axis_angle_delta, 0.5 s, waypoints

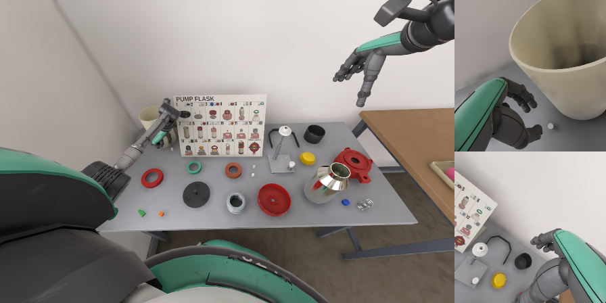R 559 -149 1124, 1 0 -100, 94 33 1, 96, tips 15 -12 123, 21 106 124, 4 106 125, -13 107 122, -28 104 102. L 475 496 776, 16 0 -99, 53 -84 9, 28, tips 15 -25 124, 24 -68 125, 7 -68 125, -10 -40 66, -21 -40 60. Base. Head 19 48. Camera 106 26 1343, 57 22 -79, 32 -95 -2

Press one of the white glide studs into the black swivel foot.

right position: 0.0 0.0 0.0; thumb: 0.0 0.0 0.0; index: 0.0 0.0 0.0; middle: 0.0 0.0 0.0; ring: 0.0 0.0 0.0; little: 0.0 0.0 0.0
left position: 1.6 -1.3 -1.5; rotation: -0.07 -0.19 0.98 14.4; gripper: 2.8; thumb: 0.0 0.1 0.0; index: 0.0 0.0 0.0; middle: 0.0 0.0 0.0; ring: 0.0 0.0 -0.1; little: 0.0 0.0 0.0
base: 0.0 0.0 0.0
